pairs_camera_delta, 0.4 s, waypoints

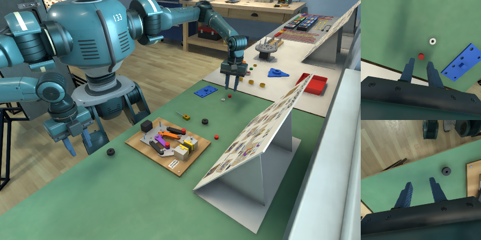R -309 84 633, 3 79 61, 68 -46 57, 41. L 243 -156 980, 3 79 61, -89 -26 38, 30. Base. Camera 1352, -2 -79 -61

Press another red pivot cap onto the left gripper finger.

R: position x=+0 y=+0 z=+0 | L: position x=-1 y=+4 z=+2 rotation rx=-0.1 ry=-0.4 rz=-0.3 | base forward=+0 left=+0 turn_left=+0.0
